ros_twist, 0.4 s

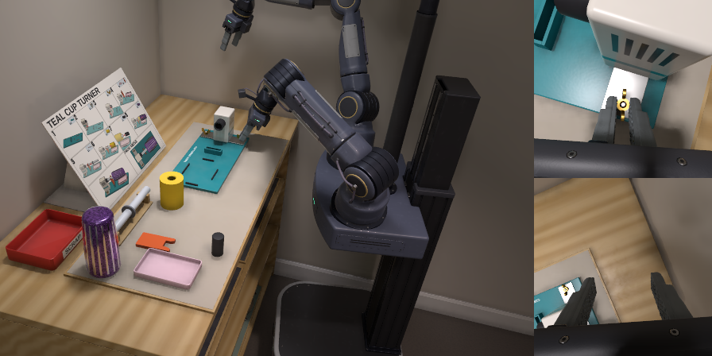R 518 -444 301, 30 -16 -94, -47 -88 0, 60. L 431 -244 45, 44 2 -90, 4 -100 0, 13. Base. Camera 313 1292 892, 1 -84 -55, -99 -7 9

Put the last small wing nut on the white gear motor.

right_twist: {linear: {x: 0.000, y: 0.000, z: 0.000}, angular: {x: 0.00, y: 0.00, z: 0.00}}
right_gripper: {position: 0.060}
left_twist: {linear: {x: 0.000, y: -0.001, z: 0.004}, angular: {x: -0.01, y: -0.01, z: 0.00}}
left_gripper: {position: 0.046}
cmd_vel: {linear: {x: 0.000, y: 0.000}, angular: {z: 0.000}}
